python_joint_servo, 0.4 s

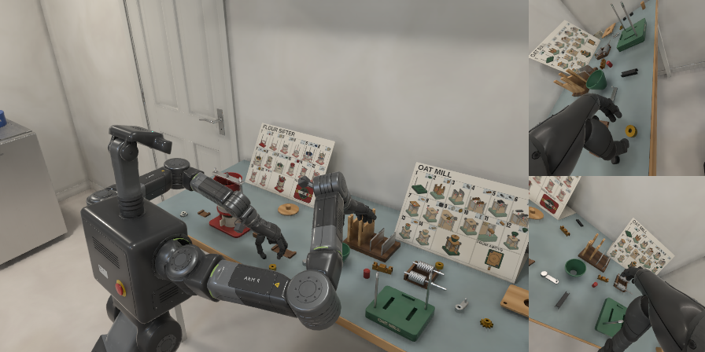R joints 122 77 -93 110 -96 79 -147, 459 -381 272, 0 0 -100, 100 0 0, 96, tips 13 -27 114, 21 122 114, 4 122 115, -13 123 111, -29 119 91. L joints 89 17 -95 106 57 -58 48, 429 -93 64, 0 0 -100, -64 77 0, 40, tips 15 -19 124, 24 -74 125, 6 -74 125, -10 -40 66, -21 -39 60. Torso joints 261. Base. Camera -407 -965 991, 61 64 -46, 70 -71 -6
right.servo_j([2.123, 1.350, -1.630, 1.913, -1.675, 1.381, -2.572])
right.gripper.move(0.096)
right.move_thumb(0.013, -0.027, 0.114)
right.move_index(0.021, 0.122, 0.114)
right.move_middle(0.004, 0.122, 0.115)
right.move_ring(-0.013, 0.123, 0.111)
right.move_little(-0.029, 0.119, 0.091)
left.servo_j([1.553, 0.295, -1.664, 1.842, 0.989, -1.004, 0.842])
left.gripper.move(0.040)
left.move_thumb(0.015, -0.019, 0.124)
left.move_index(0.024, -0.074, 0.125)
left.move_middle(0.006, -0.074, 0.125)
left.move_ring(-0.010, -0.040, 0.066)
left.move_little(-0.021, -0.039, 0.060)
torso.move(0.261)
base.move(0.000, 0.000, 0.000)

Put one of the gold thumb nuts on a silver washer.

right.servo_j([2.119, 1.350, -1.632, 1.914, -1.677, 1.377, -2.572])
right.move_thumb(0.015, -0.028, 0.113)
right.move_index(0.021, 0.122, 0.113)
right.move_ring(-0.012, 0.122, 0.112)
left.servo_j([1.499, 0.282, -1.704, 1.812, 0.914, -0.961, 0.863])
left.move_index(0.024, -0.073, 0.125)
torso.move(0.262)
